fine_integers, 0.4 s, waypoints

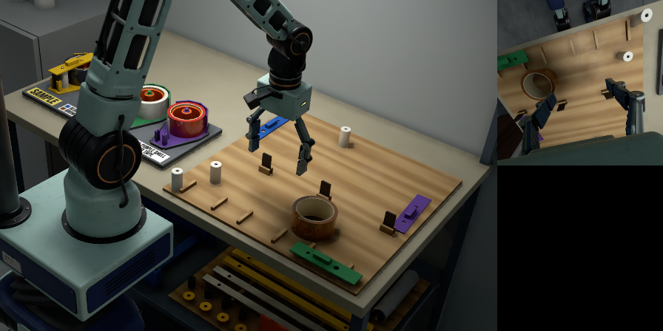R 423 -102 125, 4 1 -100, 0 100 1, 112. Base. Camera -630 -768 954, 67 47 -57, 61 -79 7
42264,-10202,12507,-36,31049,226,11210,0,0,0

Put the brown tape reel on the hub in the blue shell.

40450,-21431,10324,-37,31374,60,11210,19,6,-1
